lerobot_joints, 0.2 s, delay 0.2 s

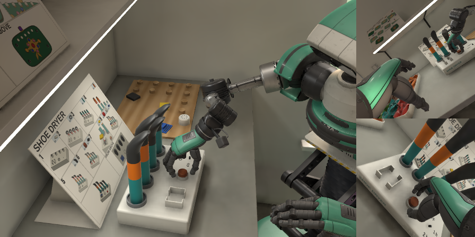R joints 78 36 -57 108 33 -105 74, 592 -146 80, 2 -2 -100, 91 -42 3, 42, tips 15 18 125, 23 75 125, 6 76 125, -10 41 62, -21 39 58. L joints 34 46 12 114 93 -66 -29, 553 246 201, 41 -46 -79, -52 59 -62, 96, tips 15 12 123, 21 -106 124, 4 -106 125, -13 -107 122, -28 -104 102. Torso joints 139. Base. Camera 1035 565 806, -43 -72 -54, -86 51 1
{"right_j1.pos": 78.4, "right_j2.pos": 35.9, "right_j3.pos": -56.9, "right_j4.pos": 107.6, "right_j5.pos": 32.7, "right_j6.pos": -104.8, "right_j7.pos": 73.9, "right_grip.pos": 44, "right_thumb_x.pos": 15.2, "right_thumb_y.pos": 18.0, "right_thumb_z.pos": 124.6, "right_index_x.pos": 23.5, "right_index_y.pos": 75.3, "right_index_z.pos": 125.3, "right_middle_x.pos": 6.0, "right_middle_y.pos": 75.6, "right_middle_z.pos": 125.1, "right_ring_x.pos": -9.9, "right_ring_y.pos": 40.8, "right_ring_z.pos": 62.4, "right_little_x.pos": -21.4, "right_little_y.pos": 38.9, "right_little_z.pos": 57.9, "left_j1.pos": 33.6, "left_j2.pos": 45.5, "left_j3.pos": 12.3, "left_j4.pos": 113.7, "left_j5.pos": 92.8, "left_j6.pos": -66.4, "left_j7.pos": -28.5, "left_grip.pos": 100, "left_thumb_x.pos": 15.1, "left_thumb_y.pos": 12.0, "left_thumb_z.pos": 123.1, "left_index_x.pos": 21.1, "left_index_y.pos": -105.7, "left_index_z.pos": 124.2, "left_middle_x.pos": 4.0, "left_middle_y.pos": -106.2, "left_middle_z.pos": 125.3, "left_ring_x.pos": -12.5, "left_ring_y.pos": -106.9, "left_ring_z.pos": 121.5, "left_little_x.pos": -28.1, "left_little_y.pos": -104.4, "left_little_z.pos": 102.2, "t1.pos": 138.5, "forward.pos": 0.0, "left.pos": 0.0, "turn_left.pos": 0.0}

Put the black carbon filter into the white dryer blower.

{"right_j1.pos": 78.7, "right_j2.pos": 35.7, "right_j3.pos": -56.7, "right_j4.pos": 107.8, "right_j5.pos": 32.9, "right_j6.pos": -105.3, "right_j7.pos": 73.8, "right_grip.pos": 44, "right_thumb_x.pos": 15.3, "right_thumb_y.pos": 18.0, "right_thumb_z.pos": 124.6, "right_index_x.pos": 23.4, "right_index_y.pos": 75.4, "right_index_z.pos": 125.3, "right_middle_x.pos": 6.0, "right_middle_y.pos": 75.6, "right_middle_z.pos": 125.1, "right_ring_x.pos": -9.9, "right_ring_y.pos": 40.7, "right_ring_z.pos": 65.6, "right_little_x.pos": -21.5, "right_little_y.pos": 39.1, "right_little_z.pos": 58.5, "left_j1.pos": 33.6, "left_j2.pos": 45.5, "left_j3.pos": 12.3, "left_j4.pos": 113.7, "left_j5.pos": 92.8, "left_j6.pos": -66.4, "left_j7.pos": -28.5, "left_grip.pos": 100, "left_thumb_x.pos": 15.0, "left_thumb_y.pos": 12.0, "left_thumb_z.pos": 123.1, "left_index_x.pos": 21.1, "left_index_y.pos": -105.7, "left_index_z.pos": 124.2, "left_middle_x.pos": 4.0, "left_middle_y.pos": -106.2, "left_middle_z.pos": 125.3, "left_ring_x.pos": -12.6, "left_ring_y.pos": -106.9, "left_ring_z.pos": 121.5, "left_little_x.pos": -28.1, "left_little_y.pos": -104.4, "left_little_z.pos": 102.2, "t1.pos": 138.5, "forward.pos": 0.0, "left.pos": -0.1, "turn_left.pos": 0.0}
